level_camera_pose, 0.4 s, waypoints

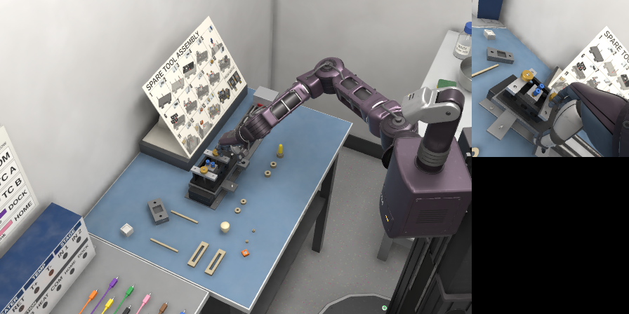R -44 1406 1228, 0 100 0, -88 0 47, 36, tips 12 3 104, 13 67 106, 6 37 62, -8 34 56, -18 33 50. Base. Camera 2391, -1 75 66, 100 2 0
R489851557500600500412500547036t500500500i500500500m500500500r500500500l500500500 B500500500

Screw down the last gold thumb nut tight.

R486852556500600500412500547041t500499500i501511500
